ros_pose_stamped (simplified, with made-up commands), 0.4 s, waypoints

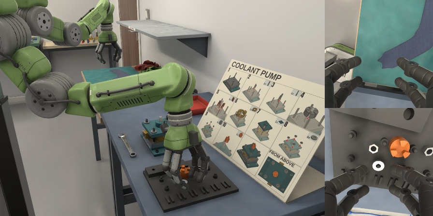R 513 -322 43, 10 -19 -98, 89 46 0, 33, tips 19 -25 147, 18 25 147, -18 24 147, -18 -25 147. L 295 560 170, 0 0 -100, 92 39 0, 55, tips 19 35 146, 18 -36 146, -18 -35 147, -18 35 146. Base. Camera 369 -899 481, 13 92 -38, 99 -14 -1
right_pose: {position: {x: 0.5129, y: -0.3221, z: 0.0425}, orientation: {x: 0.518, y: 0.849, z: -0.054, w: 0.091}}
right_gripper: {position: 0.0333}
right_thumb: {thumb_x: 0.0187, thumb_y: -0.0245, thumb_z: 0.1469}
right_index: {index_x: 0.0184, index_y: 0.0247, index_z: 0.1466}
right_middle: {middle_x: -0.0184, middle_y: 0.0242, middle_z: 0.1465}
right_ring: {ring_x: -0.0184, ring_y: -0.0245, ring_z: 0.1466}
left_pose: {position: {x: 0.2954, y: 0.5603, z: 0.1701}, orientation: {x: 0.554, y: 0.833, z: 0.000, w: 0.000}}
left_gripper: {position: 0.0547}
left_thumb: {thumb_x: 0.0187, thumb_y: 0.0351, thumb_z: 0.1462}
left_index: {index_x: 0.0184, index_y: -0.0356, index_z: 0.1464}
left_middle: {middle_x: -0.0184, middle_y: -0.0351, middle_z: 0.1466}
left_ring: {ring_x: -0.0184, ring_y: 0.0353, ring_z: 0.1461}
base: {forward: 0.0000, left: 0.0000, turn_left: 0.000}

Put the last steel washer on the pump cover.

right_pose: {position: {x: 0.5135, y: -0.3225, z: 0.0304}, orientation: {x: 0.517, y: 0.849, z: -0.054, w: 0.091}}
right_gripper: {position: 0.0335}
right_index: {index_x: 0.0184, index_y: 0.0250, index_z: 0.1465}
right_middle: {middle_x: -0.0184, middle_y: 0.0238, middle_z: 0.1466}
right_ring: {ring_x: -0.0184, ring_y: -0.0238, ring_z: 0.1465}
left_pose: {position: {x: 0.2956, y: 0.5602, z: 0.1701}, orientation: {x: 0.554, y: 0.833, z: 0.000, w: 0.000}}
left_thumb: {thumb_x: 0.0187, thumb_y: 0.0349, thumb_z: 0.1462}
left_index: {index_x: 0.0184, index_y: -0.0362, index_z: 0.1463}
left_middle: {middle_x: -0.0184, middle_y: -0.0349, middle_z: 0.1466}
left_ring: {ring_x: -0.0184, ring_y: 0.0354, ring_z: 0.1462}
base: {forward: 0.0001, left: -0.0001, turn_left: 0.000}
